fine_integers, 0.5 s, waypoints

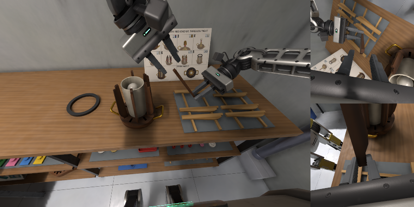R 419 -201 128, -20 76 -62, 97 24 -1, 20. L 388 -69 289, 15 -59 -79, -19 77 -61, 36. Base. Head -5 48. Camera 119 -7 429, 67 -6 -74, -9 -100 0
41944,-20092,12819,-14365,-18384,-6924,1979,38845,-6915,28918,-3532,28792,-9854,3626,0,0,0,-884,8360

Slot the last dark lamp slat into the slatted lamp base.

42016,-20116,12908,-14356,-18380,-6927,0,39447,-9177,26118,-3548,28789,-9864,3626,5,1,0,-881,8355
